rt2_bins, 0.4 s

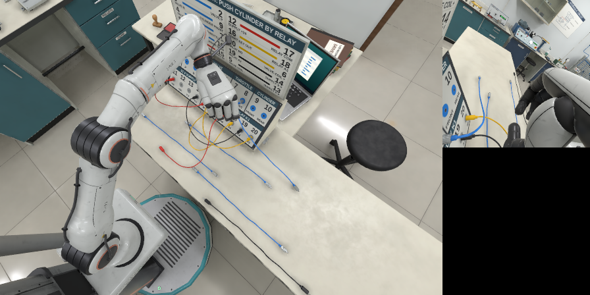R 669 -29 231, -11 -23 -97, -37 -89 26, 7, tips 25 46 154, 25 88 157, 9 62 105, -14 57 94, -30 55 84. Base. Camera 382 -278 892, 24 26 -93, 64 -76 -5

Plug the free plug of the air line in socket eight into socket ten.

0 106 116 128 151 115 78 242 128 128 128 128 128 128 128 128 128 128 128 128 128 128 128 128 128 128
